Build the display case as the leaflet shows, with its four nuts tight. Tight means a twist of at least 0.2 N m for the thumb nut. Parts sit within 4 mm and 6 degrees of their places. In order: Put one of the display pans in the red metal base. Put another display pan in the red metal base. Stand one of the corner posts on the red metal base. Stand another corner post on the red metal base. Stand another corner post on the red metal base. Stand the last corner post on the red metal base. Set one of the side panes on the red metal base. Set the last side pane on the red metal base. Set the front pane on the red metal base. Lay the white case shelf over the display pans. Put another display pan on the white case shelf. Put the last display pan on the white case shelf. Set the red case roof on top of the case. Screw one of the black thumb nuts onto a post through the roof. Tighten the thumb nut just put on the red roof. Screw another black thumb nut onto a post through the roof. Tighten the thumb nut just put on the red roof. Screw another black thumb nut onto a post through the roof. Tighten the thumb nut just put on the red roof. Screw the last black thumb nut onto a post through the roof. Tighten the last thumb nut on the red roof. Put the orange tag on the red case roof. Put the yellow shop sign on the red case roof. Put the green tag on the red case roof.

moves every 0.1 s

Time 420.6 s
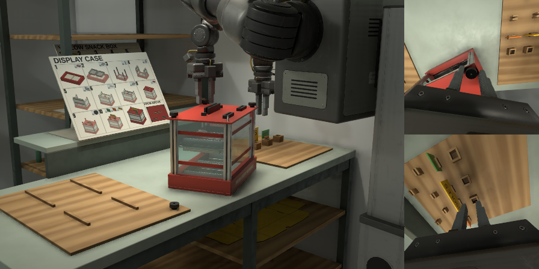C513 R556579690500600500562500422020e604488659 L501559636500600500582500557034e499478574

L500499500500444500500e501499500
L500500499500444500500e500500500
L500501499500444500500e499501500
L500500499500445500500e499500500
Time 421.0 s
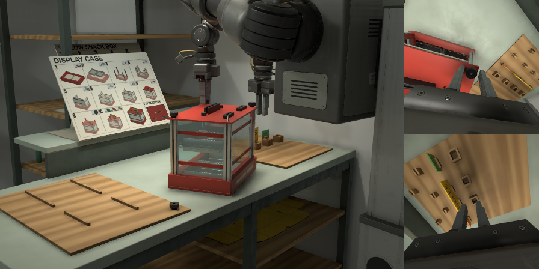C513 R556579690500600500562500422020e604488659 L501559636500600500520500598034e499478574

L500500500500444500500e500499500
L500500499500444500500e500499500
L500499500500444500500e500501500
L500499500500444500500e500500500
